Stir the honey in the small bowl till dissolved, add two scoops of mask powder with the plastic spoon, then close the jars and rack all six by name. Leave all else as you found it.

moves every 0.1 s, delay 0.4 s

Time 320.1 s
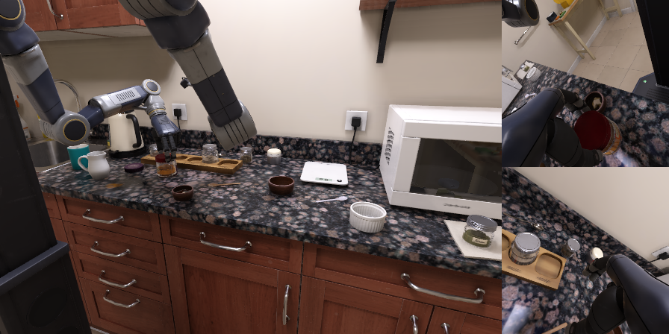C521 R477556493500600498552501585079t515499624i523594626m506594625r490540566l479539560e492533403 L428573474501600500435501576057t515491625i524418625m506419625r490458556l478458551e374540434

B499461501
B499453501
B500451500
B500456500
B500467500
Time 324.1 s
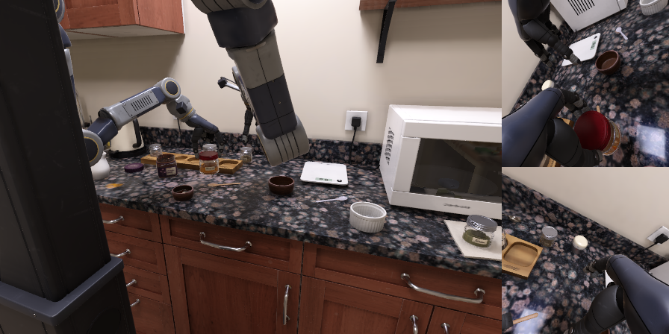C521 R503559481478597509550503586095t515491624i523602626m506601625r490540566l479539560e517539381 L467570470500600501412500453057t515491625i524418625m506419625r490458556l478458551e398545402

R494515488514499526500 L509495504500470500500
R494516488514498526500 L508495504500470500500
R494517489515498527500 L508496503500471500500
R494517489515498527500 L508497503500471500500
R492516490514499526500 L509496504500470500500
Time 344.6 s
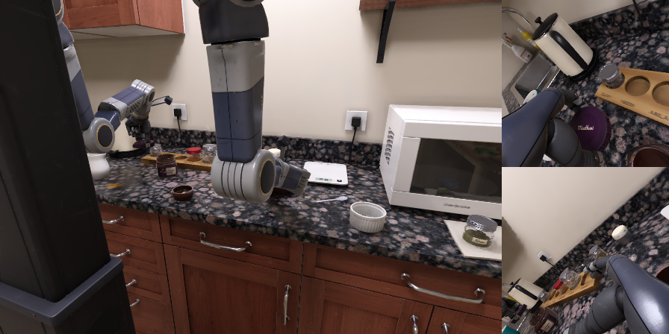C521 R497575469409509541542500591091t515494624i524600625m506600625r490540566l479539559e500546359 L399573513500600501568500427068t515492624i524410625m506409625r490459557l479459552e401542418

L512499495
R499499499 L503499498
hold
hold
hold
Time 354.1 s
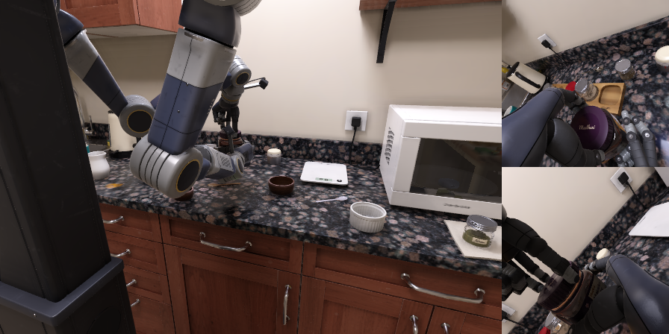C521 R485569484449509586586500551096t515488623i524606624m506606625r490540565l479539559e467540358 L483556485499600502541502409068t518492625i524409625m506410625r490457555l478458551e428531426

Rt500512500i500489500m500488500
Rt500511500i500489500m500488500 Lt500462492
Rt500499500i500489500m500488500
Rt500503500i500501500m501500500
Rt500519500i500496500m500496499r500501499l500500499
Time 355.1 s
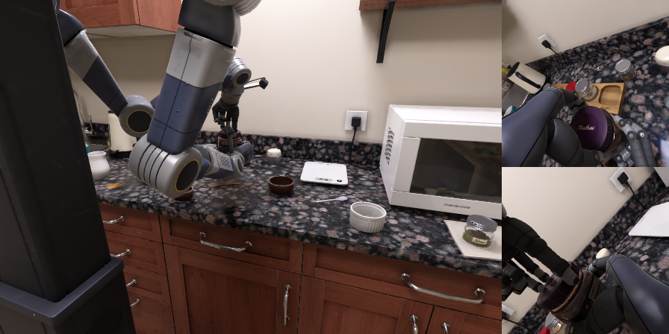C521 R485569485450509586586500551071t516502624i524588626m506588625r490541564l479539558e467540358 L483556485499600502541502409067t515492625i524409625m506409625r490457555l478458551e428531426

Rr500500497l500500498 L498499498498531500500
Rl500500498 L498499499498540500500
L498499499499546500500
Rr500501497l500501498 L499499499499550500500
L499499499499551500500e476504504
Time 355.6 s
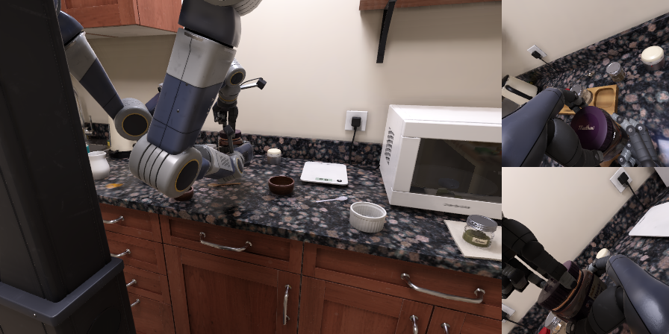C521 R485569485450509586586500551070t515503624i524588626m507588625r490540560l479539555e467540358 L483556485499600501515501401068t515492625i524409625m506409625r490457555l478458551e422534425

L500499499499552500500
Rr499501499l500501499 L500499500499552500500
L500499500499552500500
L500499500499551500500
L501498500499551500500
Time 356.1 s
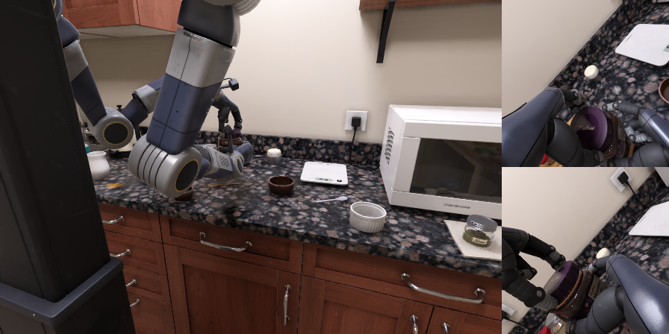C521 R484569485449509586586500551070t516503624i524589626m506588625r490541557l479540552e467540358 L483556486498600500431499427068t515492625i524409625m506409625r490457555l478458551e409538425

L501498500499552500500
L501498500499552500500
L501499500499552500500
L501498499499550500500
L502498498499545500500
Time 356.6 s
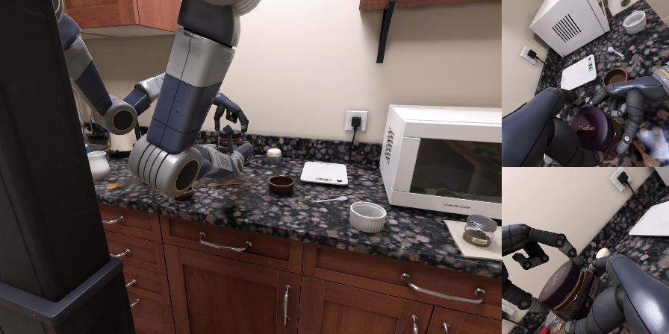C521 R484569485450509586586500551070t516503624i524589626m506588625r490542557l478541551e467540358 L483556486498600501401498514068t515492625i524410625m506409625r490457555l478458551e409529440

L502498498499537500500
L501498498500522500500
hold
Rt500539494r500501499
hold
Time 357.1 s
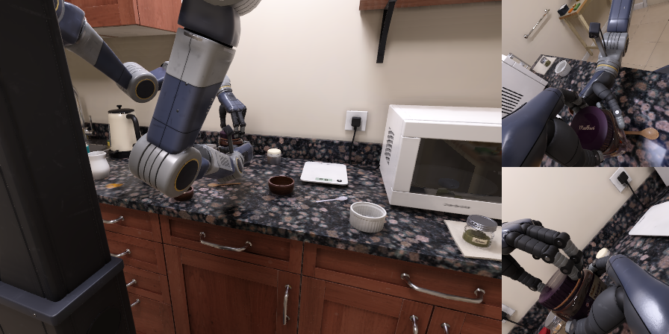C521 R485569485450509586586500551070t516504624i524589626m506589625r490542557l478541551e467540358 L484556487498600501445498584068t516492625i524409625m506409625r490457555l478458551e423507454

Lt500471496i498516500m500514499
Lt500490500i499505501m500505500
Lt500501500i500499500m500499500
L500499498t500502500i500498500m500498500
Lt499503500i500497500m500497500
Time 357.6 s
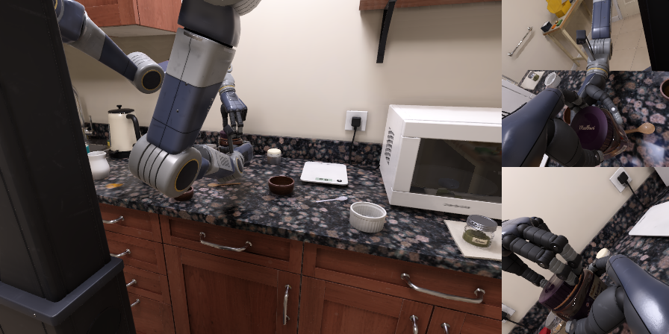C521 R484569485450509586586500551070t516504624i524589626m506589625r490543556l478541551e467540358 L483556487498600501451498587068t516492625i524409625m506409625r490457555l478458551e425505455

Lt499503500i500496500m500496500
Lt499513499i500489499m500489500r500502504l500501504
Lr500501503l500501503
Lt500508500i500496500m500496500r500502506l501502506
Li500503501m500502500r500501504l500501503
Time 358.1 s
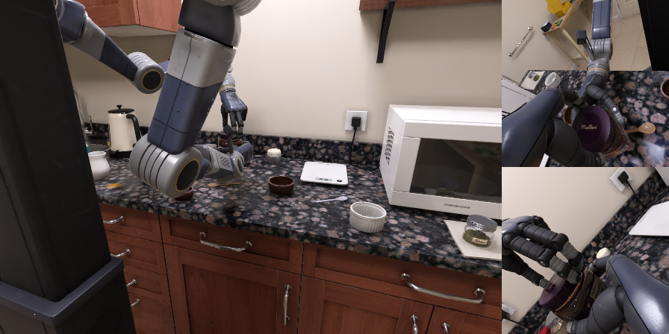C521 R484569485449509586586500551070t514504624i524589626m506589625r490543556l478541551e467540358 L484556487498600501451498587076t516497625i524405626m506406626r490457555l478458551e425505455

Rt504539494 L499499498500498500500t500499501l500500503
L499499498500488500500r500500502l500500502
L498499499500476499500r500500502
L497500498501465499500r500500502
L496500497501456500500r500500502l501500501
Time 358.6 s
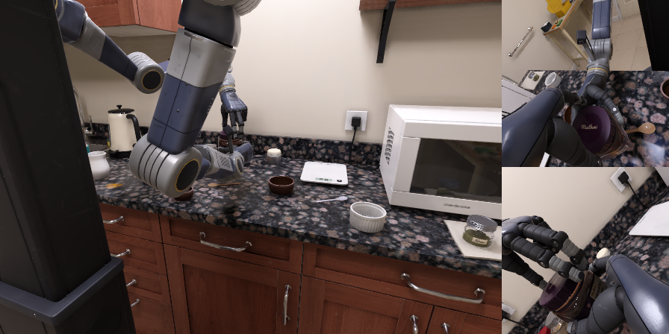C521 R484569485449509586586500551070t514504624i524589626m506589625r490543556l478541551e467540358 L484556487498600501450498587094t515508624i524399626m506399626r490460562l478460557e425505455

L497500497500453499500r500500502
Rt505539494m499481496 L499499497500452499500
L500499497501452500500
L500499497501453500500
L500498497501453499500
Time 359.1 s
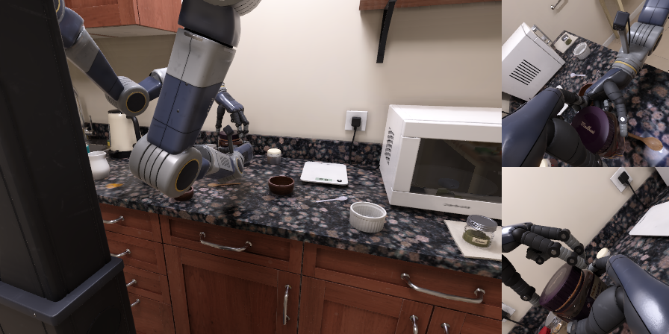C521 R484569485449509586586500551070t514504624i524589626m506589625r490543556l478541551e467540358 L483556487498600501407498536092t515507625i524400626m506400626r490460565l479461559e411525445

L500499497501452499500
L500499497501452500500
L500499497500453500500
L501500497500453500500
L501500497501452500500
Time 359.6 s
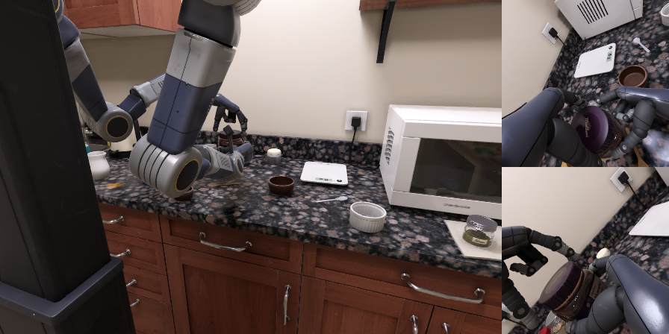C521 R484569485449509586586500551070t515503624i524589626m506589625r490543556l478541551e467540358 L482556486499600500414499449092t515507625i524400626m506400626r490460566l479461559e407537428

L502500497501452500500
L502499498501452501500
L502500497500452501500
L502500497500453500500
L502499497501460500500
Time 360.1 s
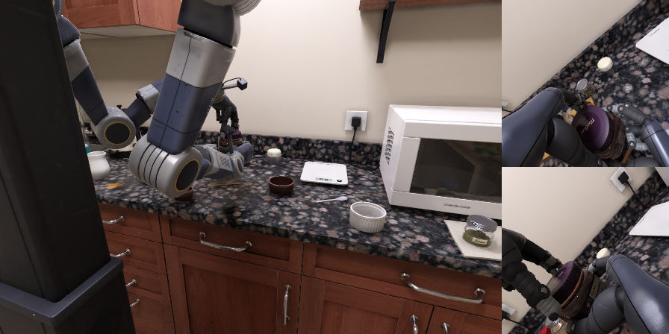C521 R484569485449509586586500551070t515503624i524589626m506589625r490543556l478541551e467540358 L482556485500600500477500403092t515507625i524400626m506400626r490460566l479461559e413538423

L501498498500470501500
L500499498500483501500
hold
hold
hold
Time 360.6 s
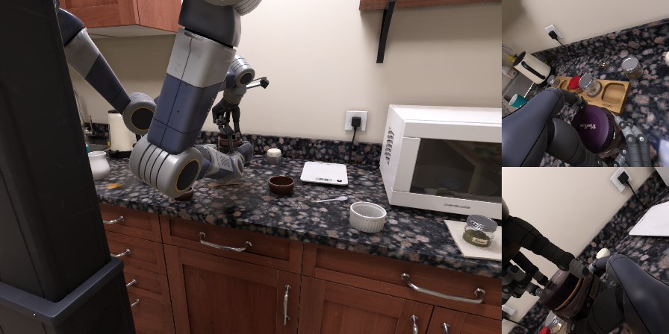C521 R485569485449509586586500551070t515503624i524589626m506589625r490543556l478541551e467540358 L483556485500600501555501417092t515507625i524400626m506400626r490460566l479461559e430529427

hold
Lt500497500i500503500m500503500
Lt500489500i500511500m500511500
L499499499t500489500m500511500
Lt500491499i500509499m500511499
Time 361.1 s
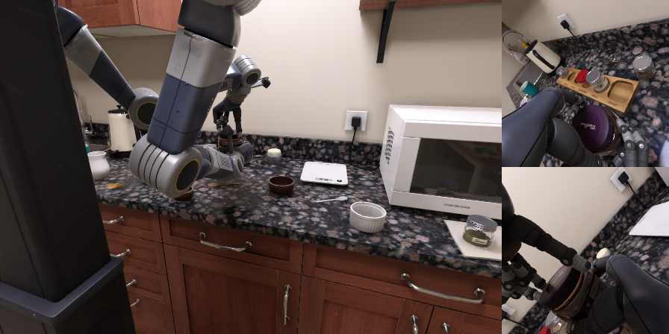C521 R484569485449509586586500551070t515503624i524589626m506589625r490543556l478541551e467540358 L483556484499600501563502422092t515507625i524400626m506400626r490460566l479461559e434526427

Lt500490500i499494500m500512500
Lt500495500i499501500m500502500
Lt501481500i499509500m500508499r500500498l500500498
Lt502469497i499519500m500516497r500500497
L500499499500501500500t502465495i499518500m500519497l500500497
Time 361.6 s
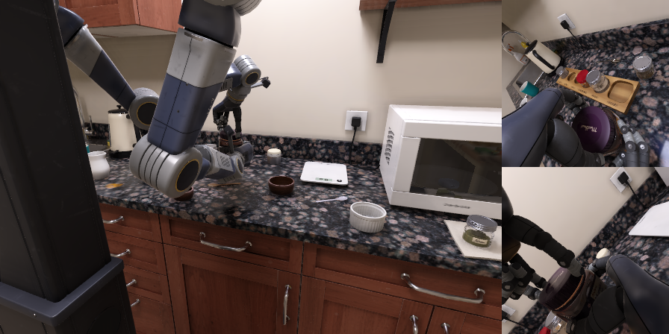C521 R485569485449509586586500551070t515503624i524589626m506589625r490543556l478541551e467540358 L483556485499600501563502422071t515496624i524408626m506411625r490460566l479461559e434527428

L499499499500509500500t502464493i499520499m500521496r500500497
L499499499500518500500r500500497l501499498
L498500499499528500500t502465494r500500497l501499498
L498500499499537500500r500500497l500499498e469517498
L498500499499543500500
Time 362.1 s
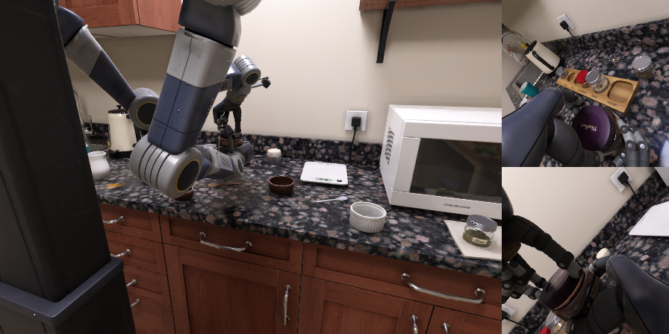C521 R485569485449509586586500551070t516503624i523589626m506589625r490543556l478541551e467540358 L483556485499600501558502419067t515492625i524409626m506411625r490460563l479460556e433527427

L498500500499546500500i498519499r500499497l500500498
L498500500500547500500
L499500500500548500500m500519497l500499498
L499500500499548500500r499499499
L499500501499548500500
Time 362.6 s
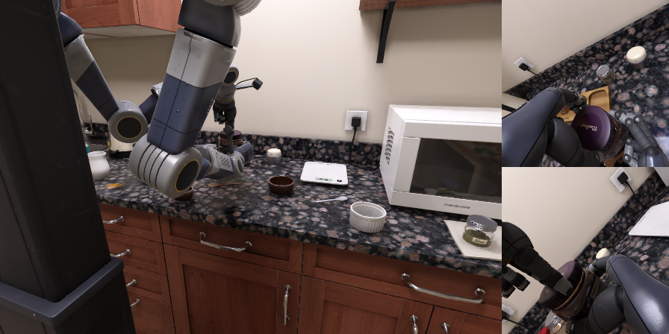C521 R485569484449509586586500551070t516503624i523589626m506589625r490543556l478541551e467540358 L483556485499600500493500400067t515493625i524410625m506411625r490460558l479459553e417536425

L500500501500548500500
L500500501500547500500r500498499
L500500500499547500500
L501499499499547500500
L501499499499544499500
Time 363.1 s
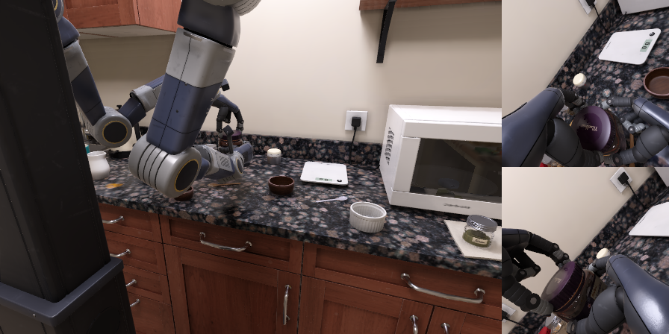C521 R484569485449509586586500551070t514504624i524589626m506589625r490543556l478541551e467540358 L482556486498600500418498443067t516493625i523410625m506412625r490458557l478458551e408537427

L501500498499540499500
L500499498500533499500
Rt507539494 L500499498500527499500t497464493
L500499497499521499500
L500499497499517500500t492464493
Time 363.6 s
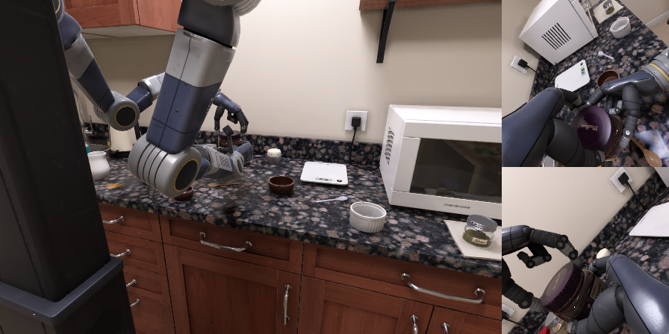C521 R484569485450509586586499551070t513504624i524589626m506589625r490543556l478541551e466540358 L483556487497600500401497515067t518493625i523410625m506412625r490457556l478458551e409529439

L500499497500510500500
hold
L499500497t490464493i501519499
hold
L499500497499503499500
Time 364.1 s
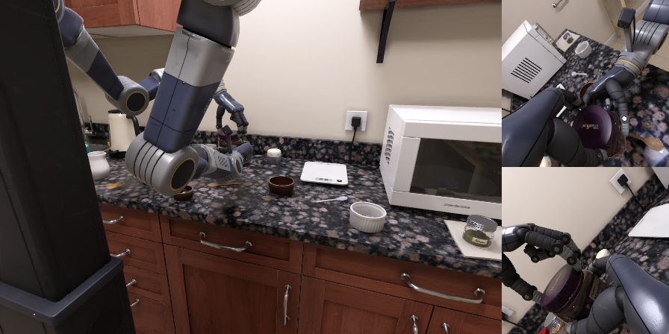C521 R484569485451509586587499550070t515503624i524588626m506588625r490543556l478541551e465539358 L483556487498600501415497552066t521493625i522410625m505413625r490457556l478458551e414520448

L499500497499508500500t489464493i502519500
L499500497500511500500
L499500497500509500500t487464493m503517497
hold
hold
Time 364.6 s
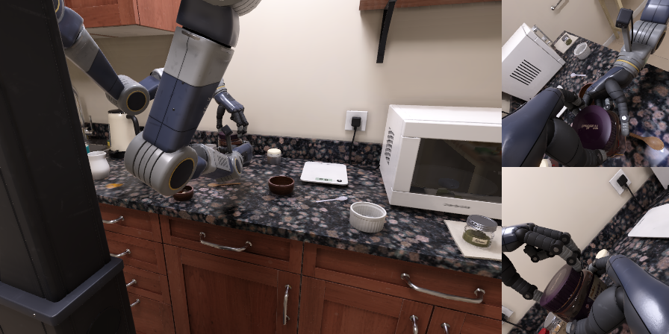C521 R484569485451510587587499549070t515503624i524588626m506588625r490543555l478541551e465539358 L483556487498600501417498555066t520493625i522410625m504413625r490457556l478458551e415519449

L498500496500493500500t486465492
L498500495500484500500
L498500496500489499500
hold
L499500498500501500500t496465493i500518499m501519496
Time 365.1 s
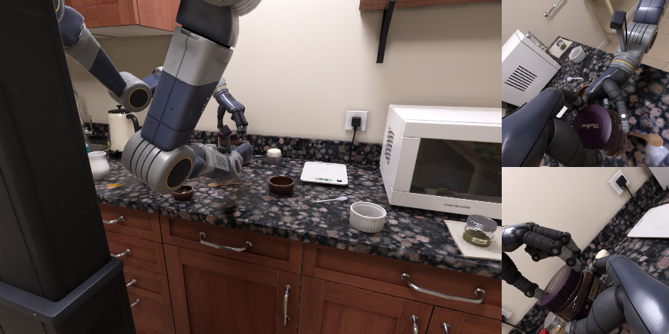C521 R484569485452509587587499548070t516503624i524588625m506588624r490543556l478541551e464539358 L483556487498600501416498554066t517492625i523409626m505413625r490457556l478458551e414519449

hold
hold
Rt503531498i499486500m500487499 Lt498465494
Rt501510500i500495500m500495500
Rt500499500i500501500m500501500
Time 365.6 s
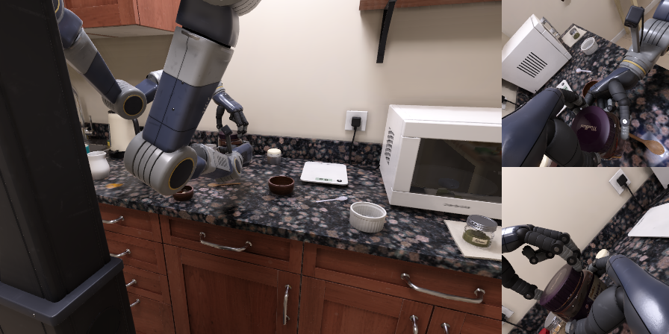C521 R484569485451509587587499549070t516503624i524588625m506588624r490543556l478541551e465539358 L483556487499600501410498544066t511492624i524410626m506412625r490457556l478458551e412523446

Rt500499500i500502500m500502500 Lt499465494i499517499
Rt501498500i500504500m500503500
Rt501498500i500504500m500504500 Lt505465494
Rt500491499i500512500m500512500r500498505l500500503 L500498499500501500500t508464494i497516499
Rt499489498i500513499m500515500l500499503 Lt509464494
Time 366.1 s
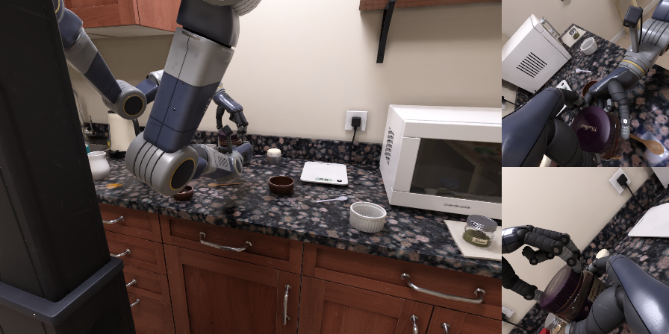C521 R484569485450509586587500550076t515499624i524590625m506590625r490543556l478541551e466540358 L483556487498600501410498545066t508493624i526411626m508412625r490457556l478458551e412523446

Rt499492499m500511501r500498509l501498506 Lt509464494
Rm500504500r500499508
Rr500500508l500500503
Rt500501500r500501506l500500502
R500499497 Lt506463494i497517499m499518497
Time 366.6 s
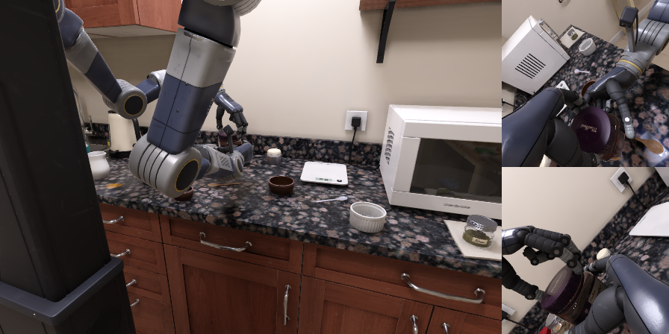C521 R484569485449509586586500551096t515488623i524605625m506606625r490540562l478540555e467540358 L483557487498600501411498546066t511493624i525411626m508412625r490457556l478458551e412522446

R504499489r500500502
R510498480r500500502 L500498498
R515496474r500500497
R517496472r500500495
R515497475l500500501
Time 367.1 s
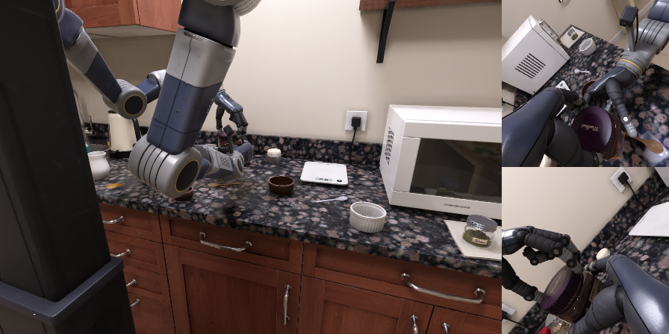C521 R485569483449509586586500551096t515488623i524605624m506606625r490541571l479539559e467540356 L483557487498600501411498546067t515493624i524411625m507413625r490457556l478458551e412522446

R511498481
R506499489
hold
hold
hold
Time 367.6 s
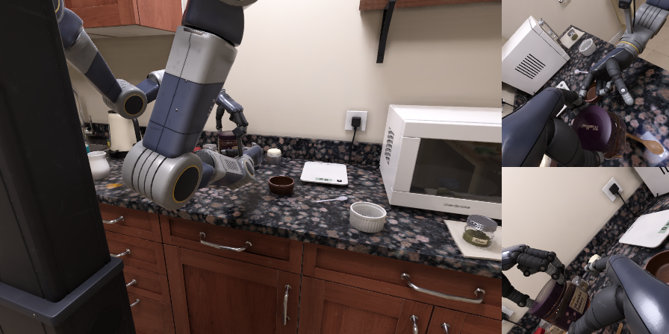C521 R493568470449509586586500551096t515488623i524605624m506606625r490540566l478539560e469540346 L483556487498600501411498546067t515493625i524411625m507413625r490457556l478458551e412522446

hold
hold
R500499498 L499498498
R500499498 L499498498
L499498498
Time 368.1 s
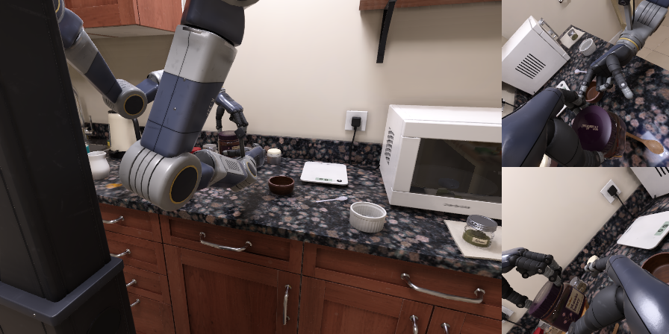C521 R493568470449509586586500551096t515488623i524605624m506606625r490540566l478539560e469539345 L483556487498600501411498546067t515493625i524411625m507413625r490457556l478458551e412522446

hold
hold
Re504502499 L500499499
R500504498e504507499 L500503499e499503503
R500512499e502514500 L500511499e499511503
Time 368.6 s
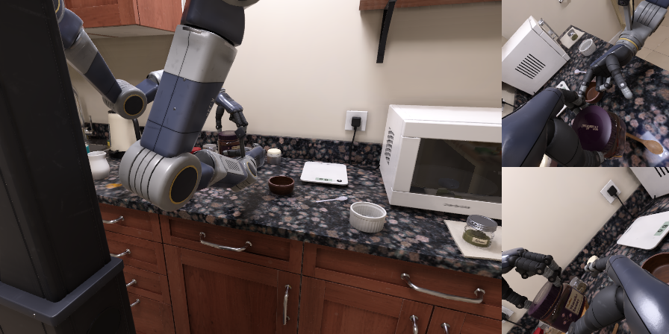C521 R494567470449509586586500551096t515488623i524605624m506606625r490540566l478539560e469539345 L483556486498600501411498546067t515493625i524411625m507413625r490457556l478458551e412523446

R499520499e501520501 L499519499e500518501
R499524499e501522502 L499523498e501521500
R500525499e501522503 L500524498e501521500
R500522499e501521502 L500522498e501520501
R500518498e501521500 L500517498e501518502
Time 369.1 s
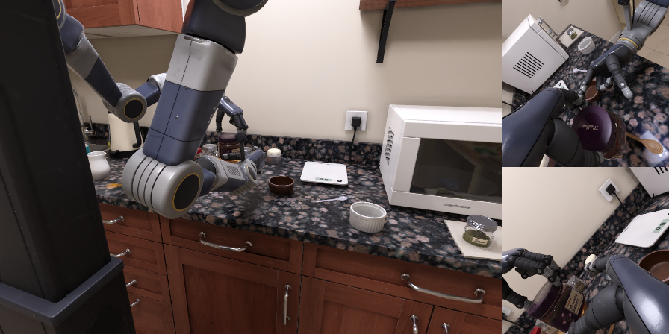C521 R494573470449509586586500551096t515488623i524605624m506606625r490540566l478539560e470545345 L483562487498600501411498546067t515493625i524411625m507413625r490457556l478458551e412527447

R500511498e501518498 L499509499e501515503
Re501510499 L499502499
R499499499
hold
hold
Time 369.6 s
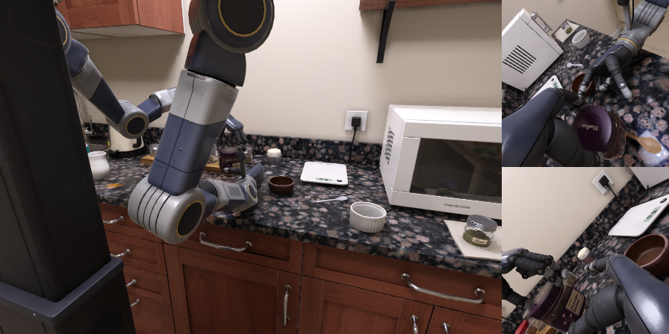C521 R494584469449509586586500551096t515488623i524605624m506606625r490540566l478539560e470556345 L483573486498600501411498546067t516493625i524411625m507413625r490457556l478458551e412538447

hold
hold
L498498509500494500500
L495497520500488500500
L493495532500482499500
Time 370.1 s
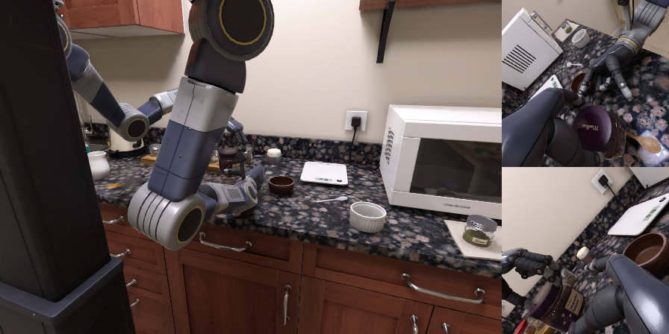C521 R494584470449509586586500551096t515488623i524605624m506606625r490540566l478539560e470556344 L483573486498600501411498546067t516493625i524411625m507413625r490457556l478458551e412539447

L491495540500477499500
L491494545501474499500
L491495545501474499500
L492495545501474499500
L493496542500476499500
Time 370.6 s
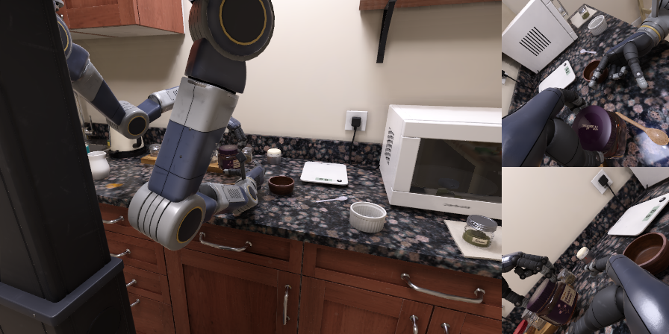C521 R494584470449509586586500551096t515488623i524605624m506606625r490540566l478539560e470556345 L480572500499600500402499522067t516493625i524410625m507413625r490457556l478458551e411536449

L495496533501481500500
L496497522501487500500
L498497510501493500500
hold
hold
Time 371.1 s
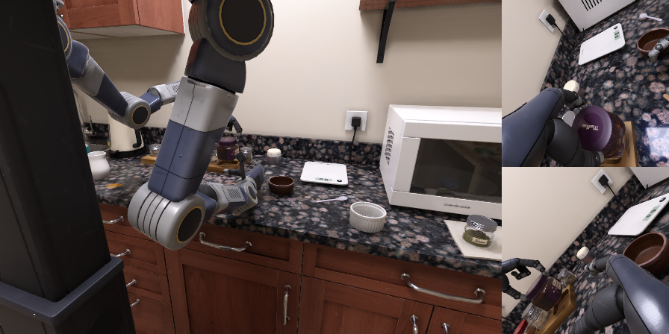C521 R494584470449509586586500551096t515488623i524605624m506606625r490540566l478539560e470556344 L476570521500600499402500480067t516493625i524410625m507413625r490457556l478458551e411531453

hold
L500507500499499500500
L500514502498498500500
L500515501
L500511500499499500500
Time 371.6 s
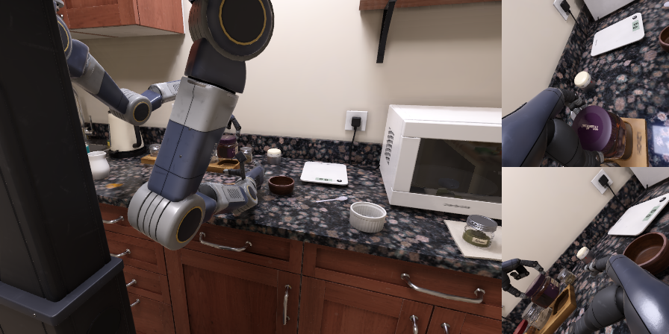C521 R494584469449509586586500551096t515488623i524605624m506606625r490540566l478539560e469556344 L476570526500600500404500471067t516493625i524410625m507413625r490457556l478458551e412529455

L499508498
L500506498
L500507498
L500507498
L500508498
